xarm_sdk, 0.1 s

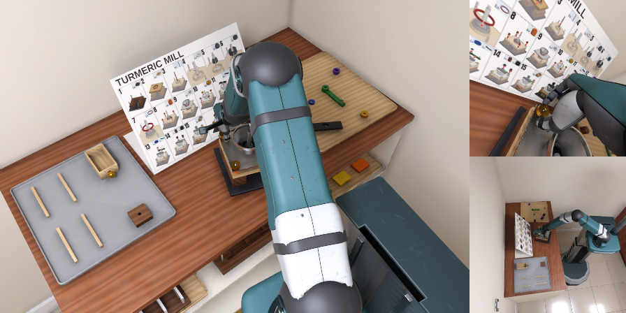R -95 -605 103, -1 0 -100, -26 -96 0, 16, tips 12 25 124, 18 67 126, 7 43 70. Base. Camera 261 133 1029, -29 -55 -78, -88 48 -1
arm.set_servo_cartesian([-95.0, -605.2, 102.7, 179.9, 0.3, -15.3])
arm.set_gripper_position(139)
arm.move_thumb(11.7, 24.5, 124.4)
arm.move_index(18.1, 67.0, 125.9)
arm.move_middle(6.9, 43.4, 70.4)
base.move(0.0, 0.0, 0.0)

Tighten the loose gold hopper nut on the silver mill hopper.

arm.set_servo_cartesian([-95.2, -605.3, 102.8, 179.9, 0.3, -15.2])
arm.set_gripper_position(59)
arm.move_thumb(-1.0, 31.8, 124.0)
arm.move_index(31.0, 60.4, 125.4)
arm.move_middle(6.8, 43.4, 70.0)
